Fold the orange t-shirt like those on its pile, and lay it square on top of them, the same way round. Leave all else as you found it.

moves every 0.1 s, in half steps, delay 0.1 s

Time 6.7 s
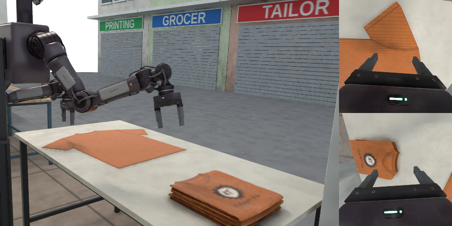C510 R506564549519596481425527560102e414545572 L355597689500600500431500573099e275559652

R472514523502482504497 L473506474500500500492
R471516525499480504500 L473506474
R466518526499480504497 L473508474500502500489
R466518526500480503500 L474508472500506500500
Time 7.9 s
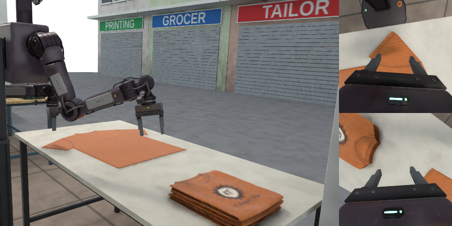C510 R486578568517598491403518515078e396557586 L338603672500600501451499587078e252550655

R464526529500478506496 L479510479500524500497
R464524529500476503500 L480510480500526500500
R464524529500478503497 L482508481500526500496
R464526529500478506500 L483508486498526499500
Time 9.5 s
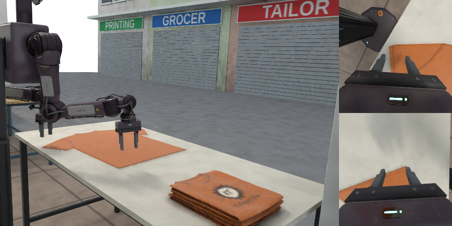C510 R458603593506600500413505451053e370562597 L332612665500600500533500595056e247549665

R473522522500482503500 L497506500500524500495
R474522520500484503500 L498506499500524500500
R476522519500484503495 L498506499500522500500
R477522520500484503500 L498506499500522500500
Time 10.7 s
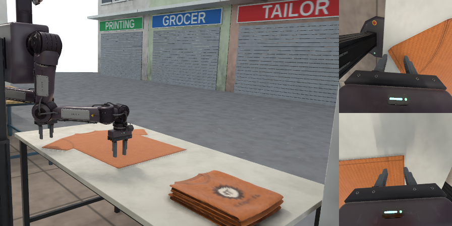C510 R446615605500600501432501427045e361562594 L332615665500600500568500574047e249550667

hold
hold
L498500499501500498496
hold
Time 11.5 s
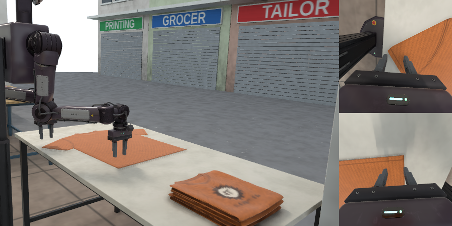C510 R446615605500600501432501427045e361562595 L332615665501600500568499573046e249550669

L497500500
R498500499
R501502498 L496500499
L496500499
hold
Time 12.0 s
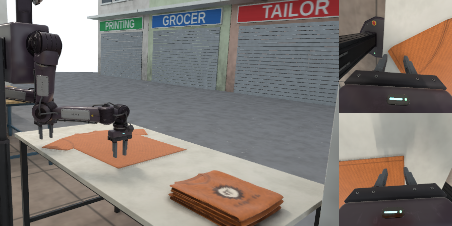C510 R446615604500600501432501427045e361562594 L332615665501600500568499573046e249550669

hold
R500506497 L498508499
R501514496 L500516500
R501522496 L502522501
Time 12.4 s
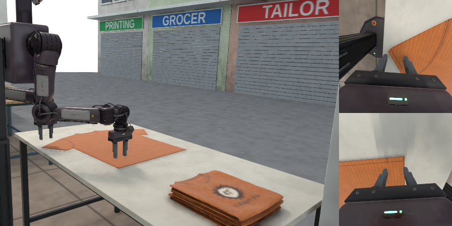C510 R447617604500600501432501427045e362563594 L332617665501600500568499573046e249550671

R502526494 L500526503
R504526493500500500500 L502526501e514504544
R504524493 L500526500e516502543
R504522493 L499524502e511500536
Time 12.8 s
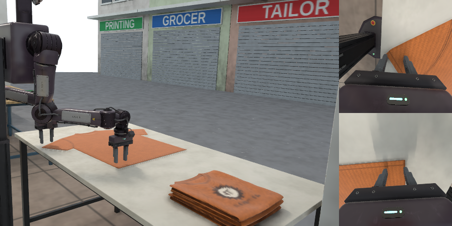C510 R448622603500600501432501427045e363563589 L332621666501600500568499573046e251551680

R502518494 L499518502e507498525
R501510496 L499510502e505498512
Le503500503
hold
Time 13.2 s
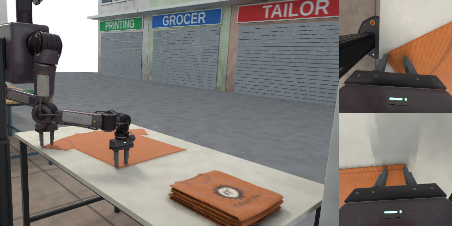C510 R449626602500600501432500427045e364563586 L332626666501600500568499573046e252551686

R497498500
hold
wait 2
R498500499 L498500499
R498502499 L498502499
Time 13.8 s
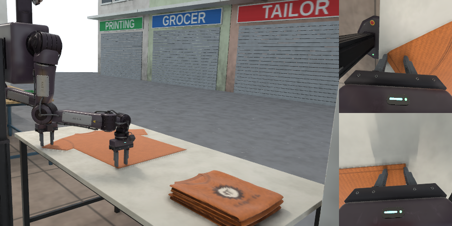C510 R448626602500600501432501427045e364563586 L332626666501600500568499573046e252551686

R498504499 L498504499
R498504499 L498506499
R498504499 L498506499
R497504500 L497504500
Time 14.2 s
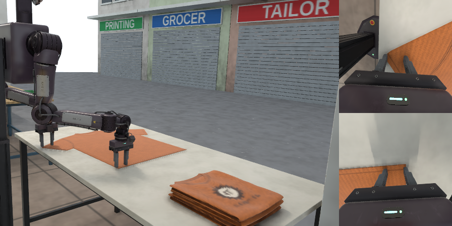C510 R448627602500600501432501427045e364563586 L333627666501600500568499573046e253551688

R497506500 L497504500
L498506499
R498504499
L498506499
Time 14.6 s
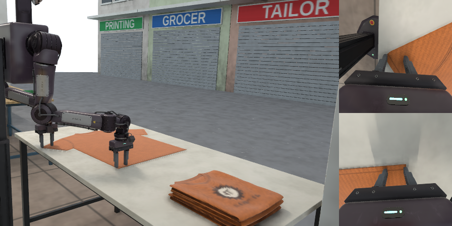C510 R448627602500600501432501427045e364563585 L332627666501600500568499573046e253550689

R500504500500500503494 L500506500500500500493
L502504501
R500506503500500500490 L503502503500500500490
R502504504 L503502503
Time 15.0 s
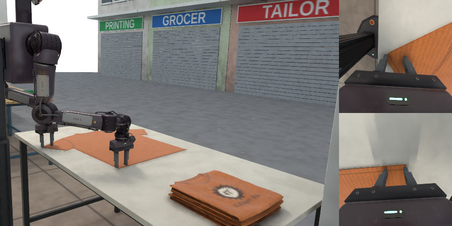C510 R449627602499600501432501427045e365563586 L333627666501600500568499573037e253551688

R502504504500500500490 L502504504502500501493
R500504503499500502494 L502502504
R500504503500500500490 L502502504500500500495
R500504503 L502504504
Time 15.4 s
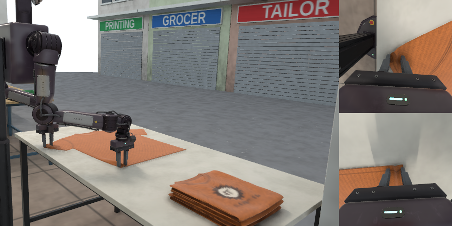C510 R450627603500600501432501427025e366563585 L333627667501600500568499573024e254551687

R500504503502500501494 L502504504500500500495
R502504504 L503502505
R500504503499500502495 L502502504502500501495
R500506503 L502504504
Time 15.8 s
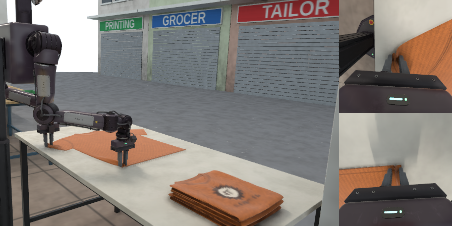C510 R450627604500600502432501427019e366563586 L334627668501600500568500573019e254552686

R502506501500500500496 L502504504500500500495
R502504504 L502504504
R500504503500500500496 L502504504500500500497
R503504503 L502504504
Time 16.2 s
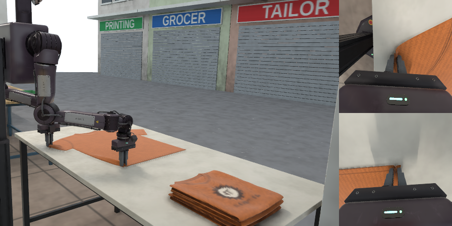C510 R451627605500600501432501427011e367563585 L335627668501600500568500573009e255552686

R503504503 L502504504
L502502504
R500504503 L502504504
L502504501
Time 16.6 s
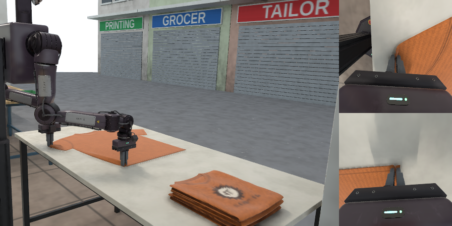C510 R451627605500600501432501427005e368563585 L335627669501600500568500573004e255553685

hold
hold
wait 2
Le497498497
Le489494482
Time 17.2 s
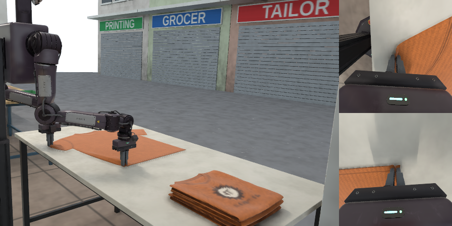C510 R452627605500600501432501427005e368563585 L336627669501600500568500573004e255553684

Le483494474
Le483494477
Le483492480
Le486492483
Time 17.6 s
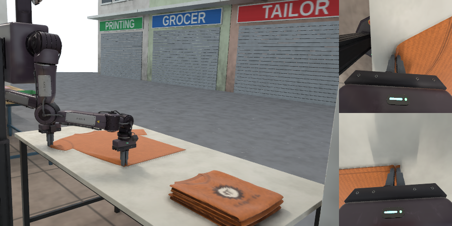C510 R452627606500600501432501427005e368563585 L336627669501600500568500573004e252552679

Le489494485
Le491494486
Le492496488
Le494498489
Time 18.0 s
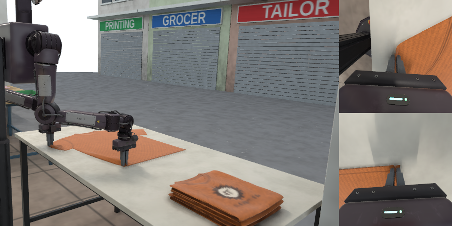C510 R452627606500600501432501427005e368563585 L336627669501600500568500573004e249550674

L499496502
R500498500500498503500 L503484505502498501500
R500494503 L509472511
R503490503 L511466512
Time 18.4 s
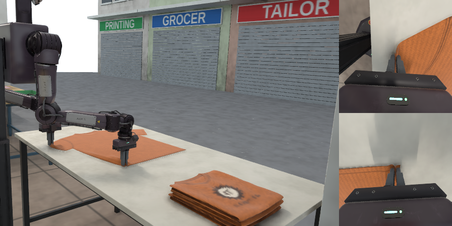C510 R452627606499600501432500427005e368563586 L336626670500600500568500573004e249550671

R503486503 L511462512
R503484503 L511458515
R503482505 L514456517e514506483
R505482507 L517454520
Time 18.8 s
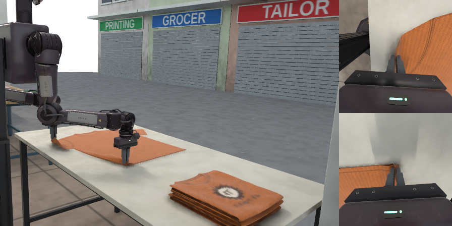C510 R453624606499600501432500426005e369563588 L339618673500600500568500574004e250551667

R506482508499500502500 L522454524
R506482508 L522454527
R506482508 L523454528499500502500
R506484508497500500500 L528456532
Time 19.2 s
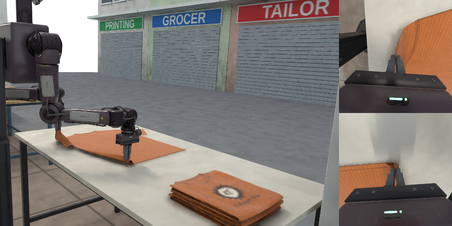C510 R454620608498600501432499426005e371563591 L344608678500600500568500574004e255553662

R508484509 L531458535499500502500
R509484511497500503500 L534458537
R509486514 L537462540499500502500
R509488514497500503500 L538466541
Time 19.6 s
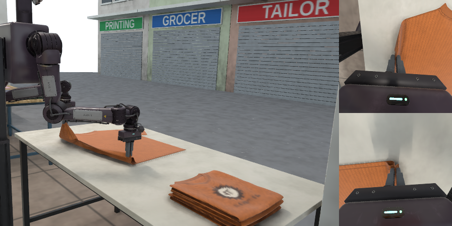C510 R456617610497600499432497426005e374563593 L351598686499600499568501574004e267558659

R509488514 L539470544499500502500
R511490515496500502500 L539476544497500503500
R511492515496500502500 L540480545
R512492513497500503500 L540484548499500502500
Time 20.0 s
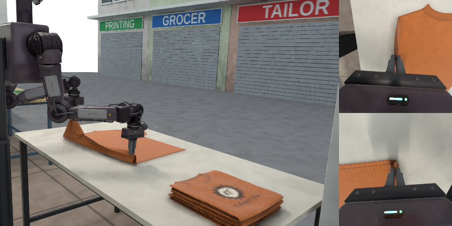C510 R459615614495600497432494427005e378562595 L360591695497600497568504574004e283562662

R512494516496500505500 L540492548499500502500e558504543
R512496516495500503500 L540500548497500503500e557500539
R511496515495500503500 L540506548497500503500e558494534
R509498514496500505500 L542508547497500503500e556492536
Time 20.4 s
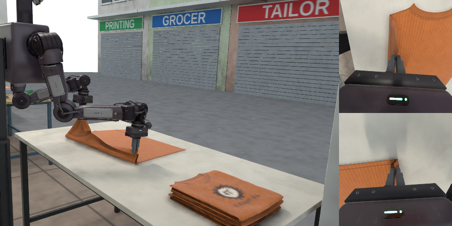C510 R463614618492599493433489427005e383561596 L371590707495600495568508573004e297563669

R511500515496500505500 L540514545497500503500e552490537
R509504514495500503500 L540520543
R509506514495500503500 L537526543499500502500
R509506511496500505500 L534530540496500502500
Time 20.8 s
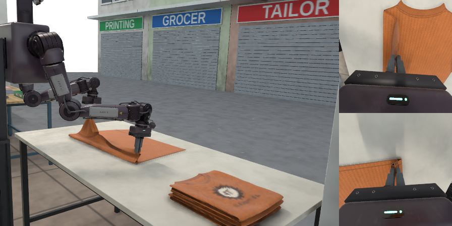C510 R466615620489599490433485427005e389559597 L380593716492599493567510573004e308561676

R511506512496500505500 L534532537496500502500
R508508512493500505500 L534534537497500503500
R506508511493500505500 L529538536497500503500
R505510510496500505500 L522540532496500502500
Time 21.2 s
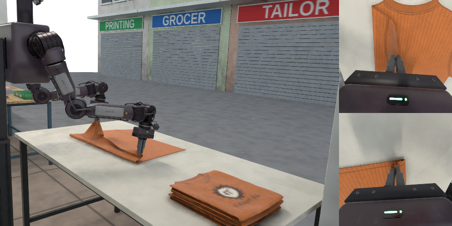C510 R468617623485598486434479428005e395557597 L388601725490599490567515573004e318557683

R505510510496500505500 L519542527496500502500
R505510510493500505500 L519540524497500503500
R505512507493500505500 L517538523497500503500
R503510505495500503500 L514536520497500503500
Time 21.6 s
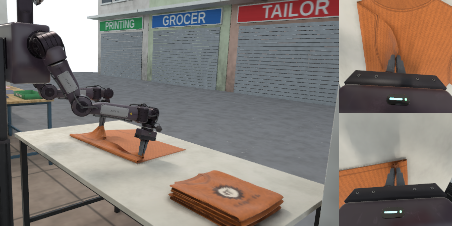C510 R470620625481596482435473429005e401554598 L394610731487598486567519572004e325552689

R502510504496500505500 L512534516
R500508503496500505500 L511532515497500500500
R500506503496500502500 L509530511496500502500
R499506504496500502500 L508526509
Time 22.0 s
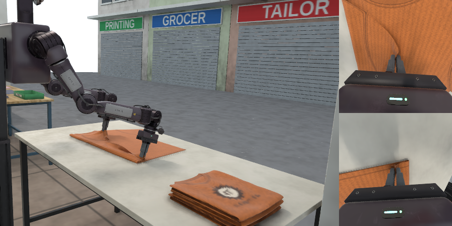C510 R471623626477595478436468430005e406551600 L398619735484597483566523571004e332545695

R500504503 L503520505499500502500
R497500500499500502500 L499508502
R496498499
hold
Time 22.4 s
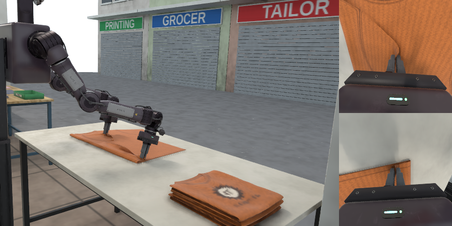C510 R472624627475594476436466431005e409550600 L400623736483597482566525571004e337539699

hold
hold
hold
R494498500 L493496499
R494496500
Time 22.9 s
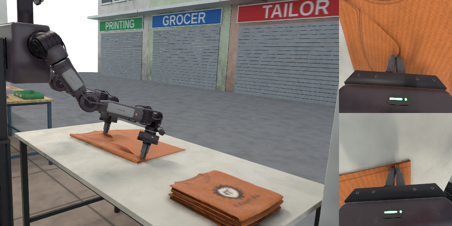C510 R472624627476594476436466431005e409550600 L399623736483597482566524571004e337539699

L494496498
hold
hold
R500498503500500500511 L500498503500500500512
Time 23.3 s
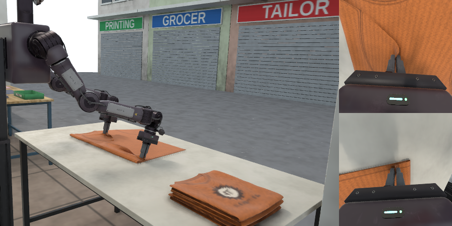C510 R471624627476594476436466431005e408550600 L399623736483597482566524571004e336540699

R503498505501500498528 L503498505501500498529
R506496508504500495500 L503498508504500495500
R505496510507500492500 L502498507507500492500
R503496508511500491500 L502498507511500491500
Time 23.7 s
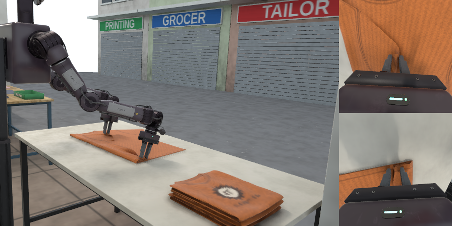C510 R473624628477595477436467431025e409549601 L401623738484597484566523571020e337539700

R503496508511500491500 L505498510511500491500
R509498514511500491500 L508496515511500491500
R514498520511500491500 L513496519509500489500
R517496520508500491500 L514496517508500491500
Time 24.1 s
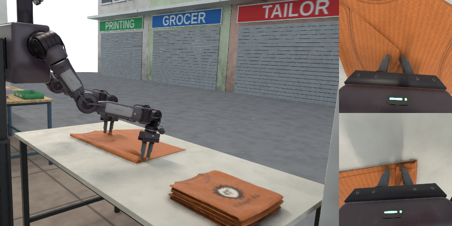C510 R475624631484598486434479428033e407551600 L403623741492599492567511573033e334542698

R516492522508500491500 L514492517509500492500
R515484519511500491500 L514486517511500491500
R512478516511500491505 L511480515511500491505
R505476510511500491500 L505476510511500491500
